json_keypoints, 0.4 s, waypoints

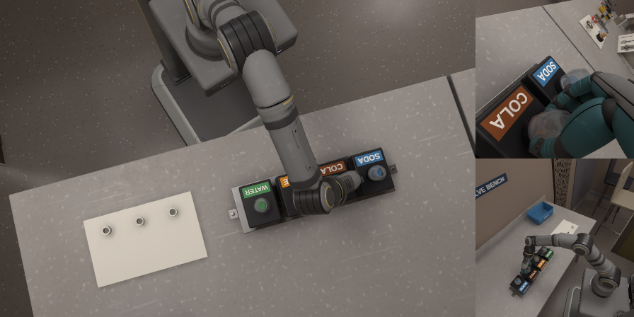R 545 46 87, 0 0 -100, 24 97 0, 30, tips 13 16 104, 18 58 105, 4 59 105. Base. Camera 484 -203 1094, -11 8 -99, 54 84 0
{"arm": {"points": [545.8, 46.5, 206.9, 539.3, 21.8, 87.0, 551.6, 70.2, 86.7], "thumb": [13.2, 16.2, 104.4], "index": [18.1, 58.1, 105.0], "middle": [3.6, 59.3, 105.3]}, "base": [0.0, 0.0, 0.000]}

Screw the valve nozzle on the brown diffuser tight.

{"arm": {"points": [546.3, 46.2, 206.3, 530.3, 38.6, 86.3, 562.7, 52.8, 86.3], "thumb": [14.1, 33.4, 100.4], "index": [17.1, 49.1, 103.0], "middle": [3.6, 52.3, 103.3]}, "base": [0.3, 0.0, 0.000]}
